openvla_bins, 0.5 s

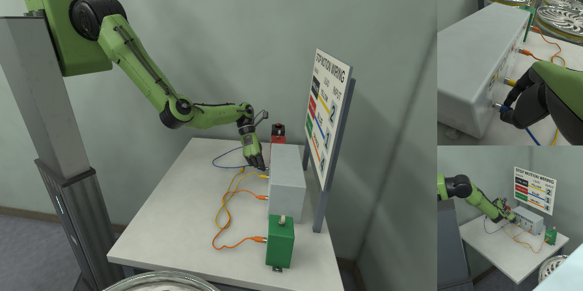R 167 82 918, 40 81 42, -18 52 -83, 0, tips 17 36 124, 19 58 125, 7 45 62, -10 43 56. Base. Camera 1406, -2 -89 -45

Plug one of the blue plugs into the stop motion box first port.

131 128 127 128 128 128 0 128 129 128 128 126 127 128 128 128 128 128 128 128 128 128
